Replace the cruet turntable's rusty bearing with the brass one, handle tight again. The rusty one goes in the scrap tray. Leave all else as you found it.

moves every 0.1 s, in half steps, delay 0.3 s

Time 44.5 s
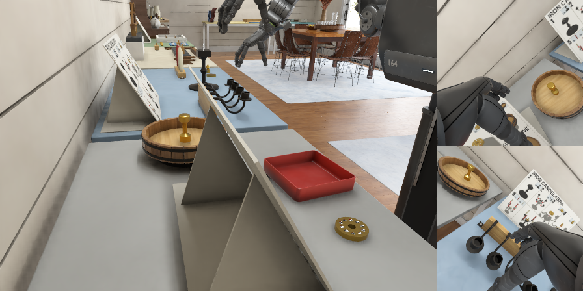C524 R524546536501600500403501476081t513490603i518589604m503589605r489590602l476588586e597448558 L509510429500600500597500525080t513510603i518411604m503410605r489410602l476412586e583475378

B509480500
hold
hold
hold
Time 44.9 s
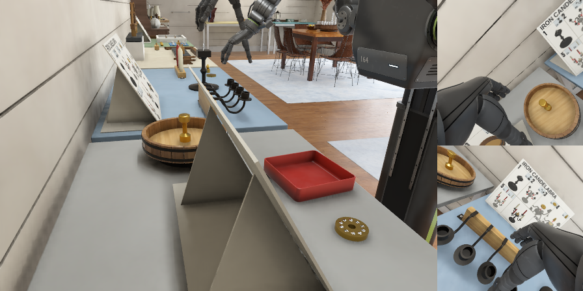C524 R514546548501600500403501476081t513490603i518589604m503589605r489590602l476588586e587448570 L499510441500600500597500524080t513510603i518411604m503410605r489410602l476412586e574475389

hold
hold
hold
hold
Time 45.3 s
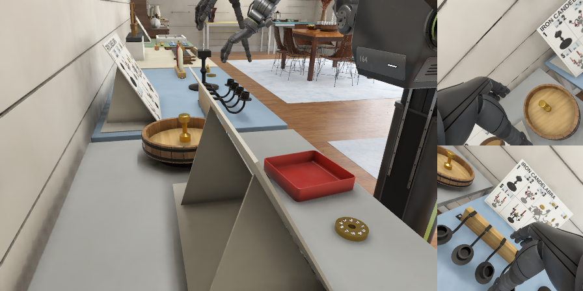C524 R515545547500600500403500476081t513490603i518589604m503589605r489590602l476588586e587448570 L500510440500600500597500524080t513510603i518411604m503410605r489410602l476412586e574475390

hold
hold
hold
hold
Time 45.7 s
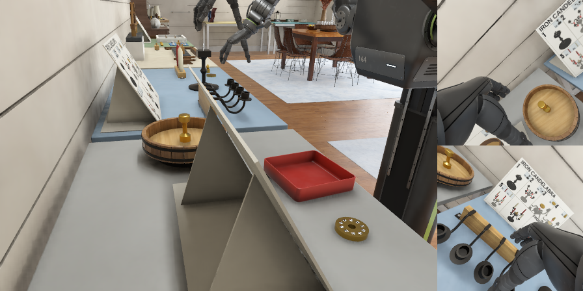C524 R514545548501600500403501476081t513490603i518589604m503589605r489590602l476588586e587448570 L500510441500600500597500524080t513510603i518411604m503410605r489410602l476412586e574475390

hold
Li499500500m500504500r500501500
Li498500500m500524497r500515501l500505502
Li496500500m501545480r500540492l502528506
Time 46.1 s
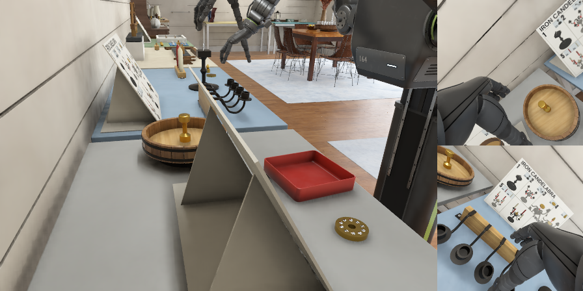C524 R514546548501600500403501476081t513490603i518589604m503589605r489590602l476588586e587448570 L500510441500600500597500524080t513510603i518411604m503410605r489410602l476412586e574475390

Li496500500m501544466r502552467l506550491
Lm501526463r502537454l506547467
Ll502525462
Ll501505476
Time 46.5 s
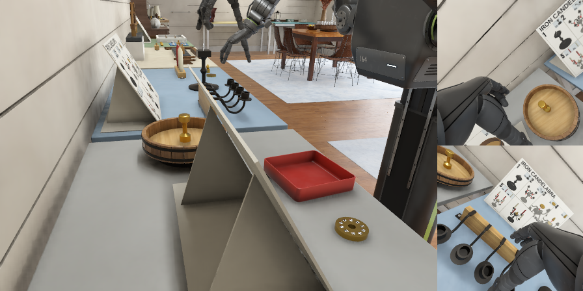C524 R514545548501600500403501476081t513490603i518589604m503589605r489590602l476588586e587448570 L500510441500600500597500524063t513510603i514411604m504459579r491461581l481454585e574475390

Lm500501497l501499490
Rt500502501i500498501m500498500r500498500l500499501 Lt500498501i500502501r500500498
R504498488500498502500t500507501i500493501m500492500r500492500l500495503 L500502498500502500500t500493501i500508501m500500499
R504498478500496504500t500511501i500488501m500488500r500488500l500491504e506528538 L496506496500504500500t500489501i500512501e500498502
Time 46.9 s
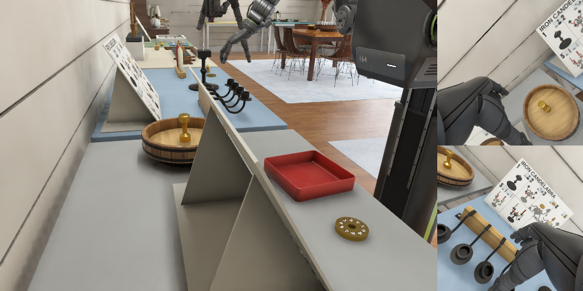C524 R514545548501600500403501476081t513490603i518589604m503589605r489590602l476588586e587448570 L500510441500600500597500524060t513511603i513412604m505463563r491466556l482468552e574475390

R504494466498494506500t500513500i500488500m500488500r500488500l501491504e510540552 L492512498500506500500t500488501i500505500
R504492460498492506500t500512500i500489500m500488500r500488500l501492503e506540546 L490516498500508500500i500504500e500496504
R504492454498490506500i500496500m500493500r500494500l500493502 L486520500500508500500
R502494450498490506500t501515500i500492500m500495500r500494500l500492501 L484520498500508502500t500495501i500514500m500500499l500499499e498498506
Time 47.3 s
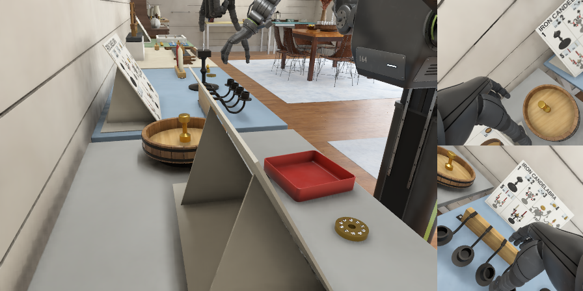C524 R514545545499600500403499474064t513501605i518577606m503578605r490578602l477579590e588452575 L499511441500600500597500523045t513501606i513423606m505463562r491466555l482468550e574475390

R502496444498490508500t500502500i500499500m500499500r500499500l500498500 L482522498500510502500t500504499i500501500m501500500l500499500
R504500442496488508500t500506500i500497500m500497500r500497500l500498500 L482522498500510502500t500495500i500506500e496500508
R504500438496488508500t499497500 L482524500500512500500t501472495i502524495m500500498r500500498l500500498
R502498436496486508500 L482524502500512500500t500503499i500496500m499500500r500500501l500501500
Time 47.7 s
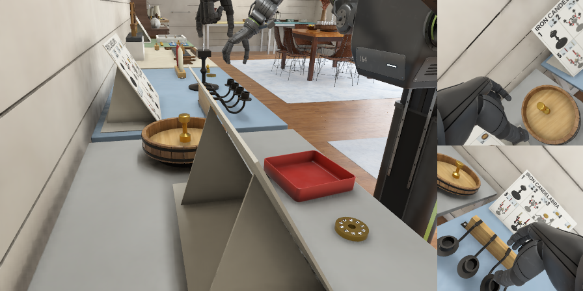C524 R514545537496600499405496469043t513514605i518569606m503570605r490570602l477571592e588458581 L496514441500600500598500518035t513495606i513431606m505463562r491466555l482467550e573475391

R502498432496486510500 L480528502502512500500t499506499i499491500r500500501
R500498430496486510500t500499500 L480530500502512502500t500516500i499482501
R498500428494486510500 L480532498502512502500m500500501l501500500
R498500428494486508500 L480532498500512502500t500503500
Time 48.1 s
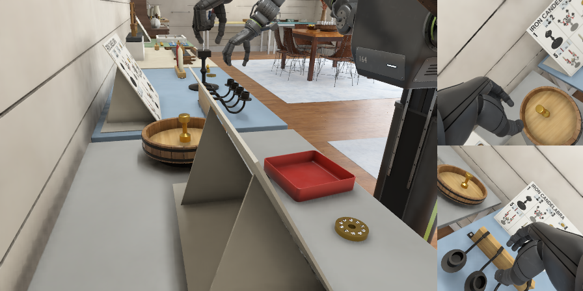C524 R514545526491600496408490461044t512511605i518568606m503568605r490568602l477570592e584464585 L492519441500600500599500510033t512492605i513430606m505464562r491466555l482468550e572477392

R498502426494486508500 L482534498500512500500
R498502424496486508500 L482534496500512500500
R496502424496484508500 L484536498500514500500
R494504426496484508500 L484536498500514502500
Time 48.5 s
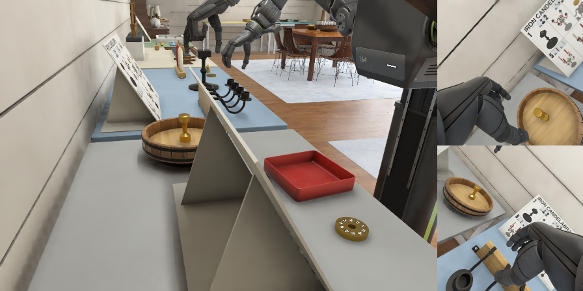C524 R513545514487599493412485455044t512511605i518568606m503568605r490568602l477570592e576470585 L488525441500600500600500504040t513497605i513425606m505464562r491466556l482468550e570481392

R490506424494484508500 L486536498500514502500
R486510424494484508500 L488536498500512502500
R484514424494484508500 L488536500500512500500
R484516424494484508500e440512448 L488536498500512500500
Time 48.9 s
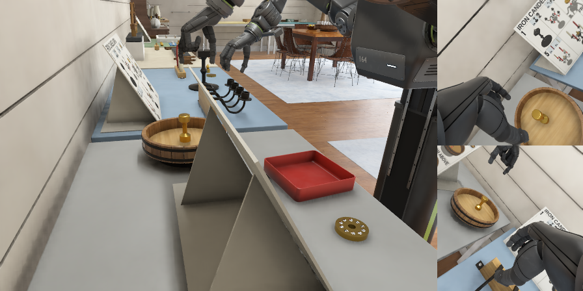C524 R511546503483598491416481449044t512511605i518568606m503568605r490568602l477570592e567472580 L485530441500600500600500497040t513497605i513425606m505464563r491466556l482468550e568486392

R484522428494486506500 L490538498502512500500
R486524430494486506500 L492538498502512500500
R488526434494486506500 L492538498500512502500
R488528438494486506500 L492536500500512502500
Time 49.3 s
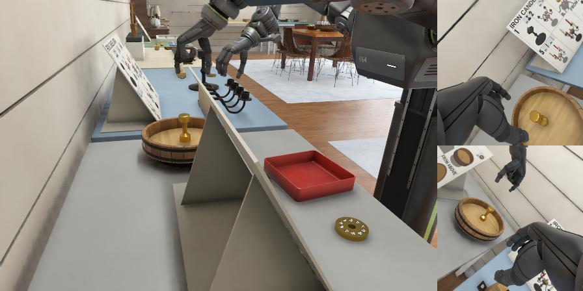C524 R508548491480597487422477442044t512511605i518568606m503568605r490568602l477570592e558474572 L483537441500600500599500490040t513497605i513425606m505464563r491466556l482468550e567490392

R488530440494486506500 L492536500500510502500
R486532442494486506500 L492534498500510500500
R486532446494486504500 L494534498500510500500
R486532448496488504500 L496532498500508500500
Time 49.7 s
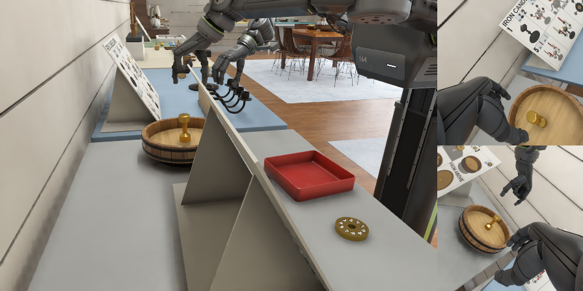C524 R505553481479596483427473437044t512511605i518568606m503568605r490568602l477570592e550479566 L481543441499600500599501483040t513497605i513425606m505464563r491466556l482468550e566494392

R486532452496488504500 L498532498500508500500
R488530452496490504500e470528456 L498528500500508500500
R488530456496490504500e474514450 L500526500500508500500
R488528460496490502500e476502444 L500524498500506500500
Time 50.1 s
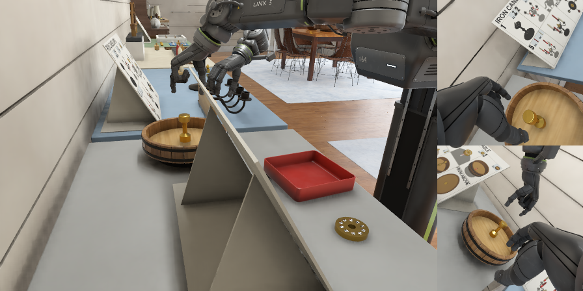C524 R502558472478595479432469433044t512511605i518568606m503568605r490568602l477570592e544485560 L480549441500600500598500478040t513497605i513425606m505464563r491466556l482468550e565498393

R488524464498492502500e480496446 L498522498500506502500
R490518472498494502500e484496452 L498520500
R494514482498496502500 L500514500500504500500
R498506490 L502506500500502500500
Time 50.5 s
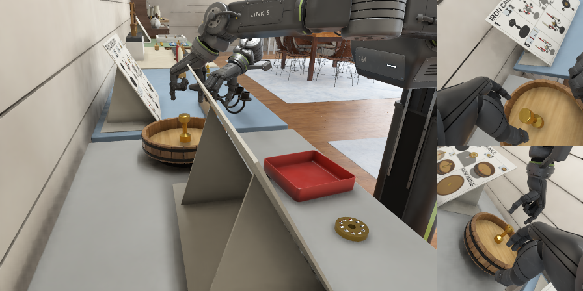C524 R499563464478594476437467430044t512511605i518568606m503568605r490568602l477570592e540486552 L479553441500600500597501474040t513497605i513425606m505464563r491466556l482468550e564501393

hold
hold
R502498500
hold
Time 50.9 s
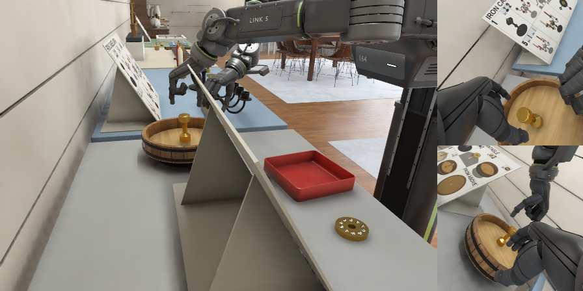C524 R498565463478594475438466429044t512511605i518568606m503568605r490568602l477570592e539486549 L479555441500600500596500473040t513497605i513425606m505464563r491466556l482468550e564502393

hold
hold
L504498500
L506496500
hold
L504498500
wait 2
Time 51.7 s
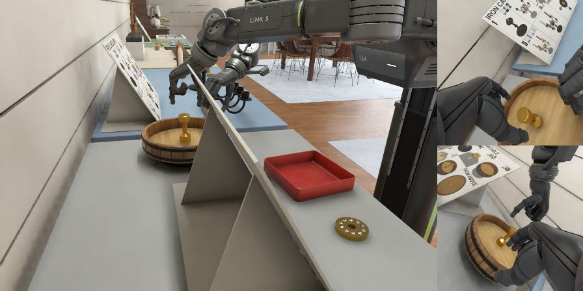C524 R498565463478594474438466429044t512511605i518568606m503568605r490568602l477570592e539486549 L479555441500600500596501473040t513497605i513425606m505464563r491466556l482468550e564502393

hold
R502498498e500500492 Le498502504
Re502502494 L504496500e500506504
Re504504496 Le500510504
Re506506498 Le500514504
Re508508498 Le500518504
Re510510500 Le500522504
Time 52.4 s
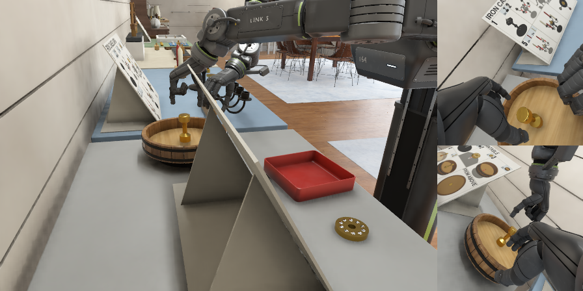C524 R498565462477594474438466429044t512511605i518568606m503568605r490568602l477570592e539486548 L479555441500600500596500473040t513497605i513425606m505464563r491466556l482468550e564502393

Re512512500 Le500526504
Re514514502 Le500530506
Re516516502 Le500532506
Re518518502 L502496500e500532508
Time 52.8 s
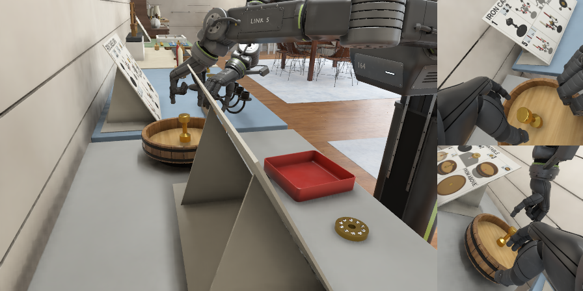C524 R498565462478594474438466429044t512511605i518568606m503568605r490568602l477570592e541487549 L479554441500600500596501473040t513497605i513425606m505464563r491466556l482468550e565505393

Re518520504 Le500534508
Re518522504 Le500532508
Re518522504 Le500532510
Re518524504 Le500532510
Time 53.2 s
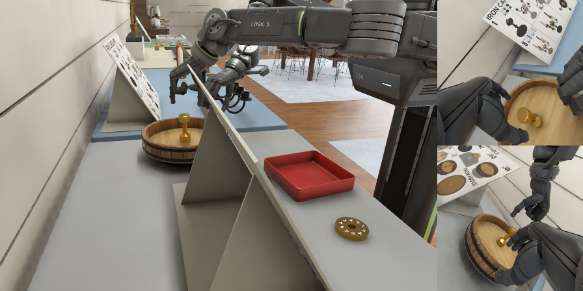C524 R498565462477594475438466429044t512511605i518568606m503568605r490568602l477570592e544490549 L479554441500600500596500473040t513497605i513425606m505464563r491466556l482468550e565510394

Re518524502 Le500532510
Re518524502 Le500532512
Re518522500 L502500500e500532512
R502500498e516522500 Le500528512
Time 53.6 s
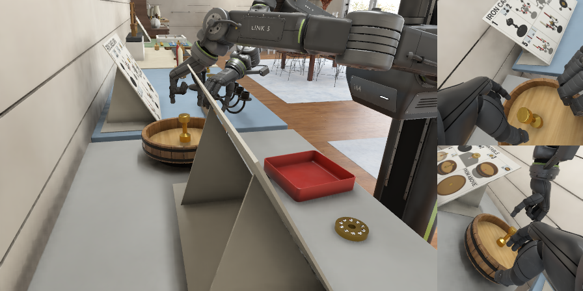C524 R498565462478594475438466429044t512511605i518568606m503568605r490568602l477570592e547493551 L479554441500600500596501473040t513497605i513425606m505464563r491466556l482468550e566515395

Re514520498 Le500524510
hold
R502500500e506512498 L504500500e498516508
hold
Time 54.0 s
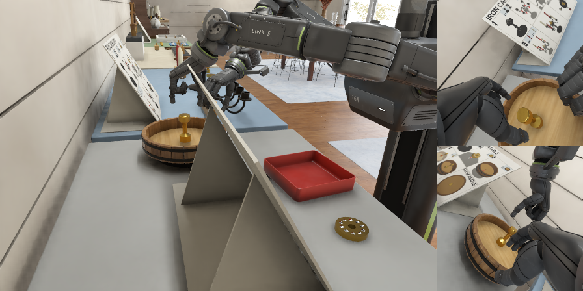C524 R498565462477594475438466429044t512511605i518568606m503568605r490568602l477570592e550497551 L479554441500600500596501473040t513497605i513425606m505464563r491466556l482468550e566519396

hold
hold
hold
R498502500500498500500 L502502500t500499500i500501500
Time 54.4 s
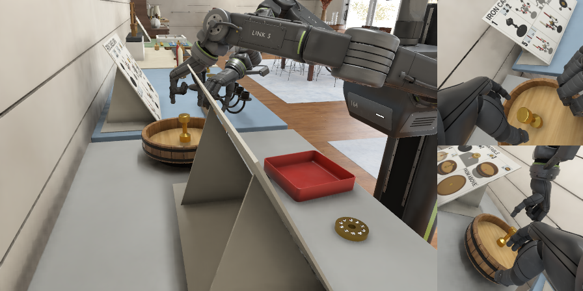C524 R498565462478594474438466429044t512511605i518568606m503568605r490568602l477570592e551498551 L479555441500600500596500473040t513497605i513425606m505464563r491466556l482468550e566521397

R494506500500496500500 L500506500t500496500i500503500
R492512502500494500500 L498510500t500496500
R490514502502494500500e488520500 L498512500t500496500i500503500
R488518502502494500500 L498512498t500496500i500505500
R488520500500494500500 L498514498t501476496i502524496m500500498r500500498l500499499
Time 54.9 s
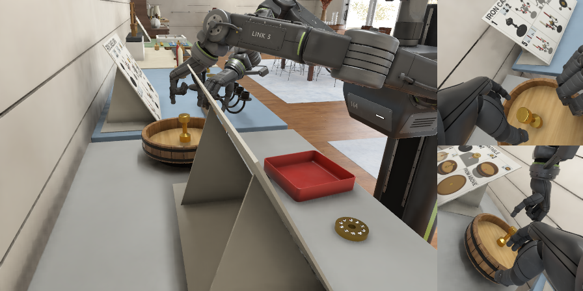C524 R497566462478594474439466428044t512511605i518568606m503568605r490568602l477570592e551499551 L479555441500600500596500473036t513494605i513427606m505464563r491466556l482468550e566521397

R490522500 L498516498t500497500i500503500m501500500r501500500l500499500
R492522498 L500518498t500505500i500494500
R496522500 L502518498i499488501m500500501r500500501l500500501
R498524500 L502518498
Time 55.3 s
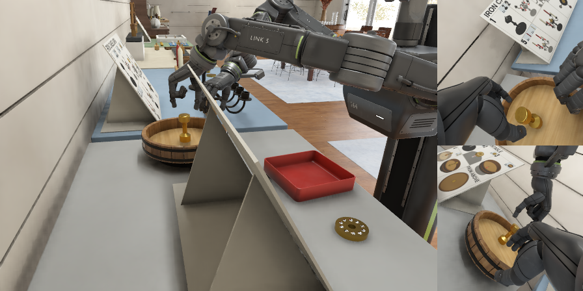C524 R495569463479594474442467426044t512511605i518568606m503568605r490568602l477570592e549502551 L478558441500600500596500473014t513479603i514442604m505464561r492466555l482467549e565523397

R500524500 L502516500
R500522498 L502516500t500501500
R500522498 L502516500
R500520498 L504514500
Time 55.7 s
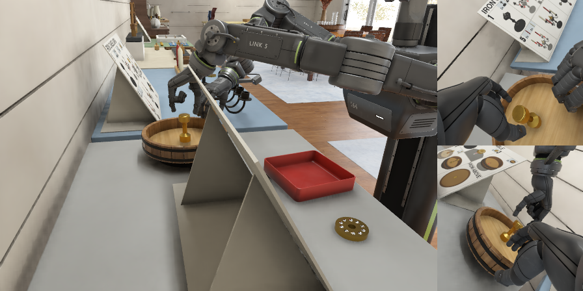C524 R494573463479594474442466426044t512511605i518568606m503568605r490568602l477570592e546507552 L478561441500600500596500473031t513490604i513431605m505464562r492466556l482467550e565524397

R502520498 L502512500
R502516496 L502510500
L502508500
R502504498
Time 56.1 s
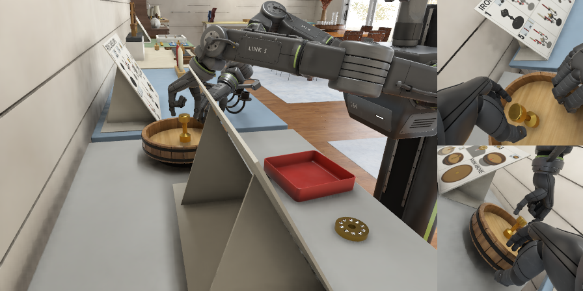C524 R494576462479594474442466426044t512511605i518568606m503568605r490568602l477570592e545510553 L478563441500600500596501473031t513491604i513430605m505464562r492466556l482467550e565526396

hold
hold
hold
hold
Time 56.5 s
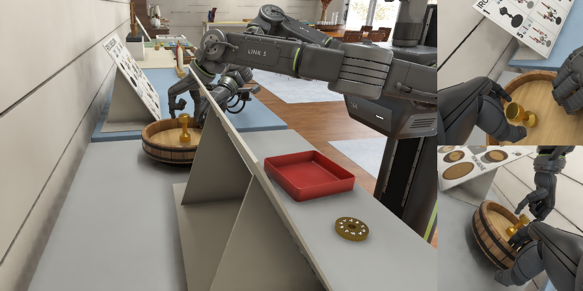C524 R494578462479594474442466426044t512511605i518568606m503568605r490568602l477570592e544512553 L478565441500600500596501473031t513491604i513430605m505464562r492466556l482467550e565526396

R504498500
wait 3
Rt500502500i500497500m500497500r500497500l500498500
Rt500505500i500495500m500495500r500495500l500495500
Ri500495500m500495500r500495500
Rt500504500i500494500m500495500r500495500l500495500
Rt500504500i500494500m500495500r500495500l500495500
